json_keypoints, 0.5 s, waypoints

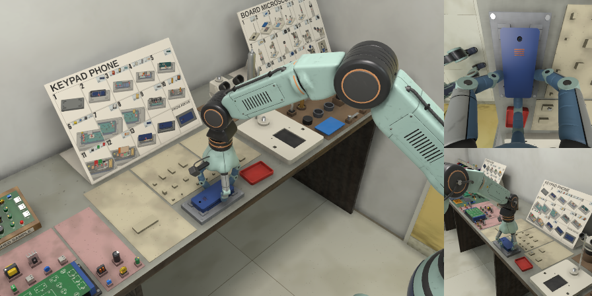R 560 12 34, 0 0 -100, 66 -75 0, 55, tips 0 -34 147, 32 19 147, -31 18 146. Camera 159 778 866, 36 -69 -63, -89 -46 0
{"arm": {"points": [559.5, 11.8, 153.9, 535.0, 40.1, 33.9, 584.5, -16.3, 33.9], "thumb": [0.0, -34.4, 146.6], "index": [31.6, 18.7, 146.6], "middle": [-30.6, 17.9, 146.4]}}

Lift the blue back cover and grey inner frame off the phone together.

{"arm": {"points": [559.2, 12.4, 159.4, 539.7, 35.2, 39.4, 579.4, -10.0, 39.4], "thumb": [0.0, -28.2, 145.1], "index": [22.7, 13.4, 144.5], "middle": [-22.0, 13.7, 144.4]}}
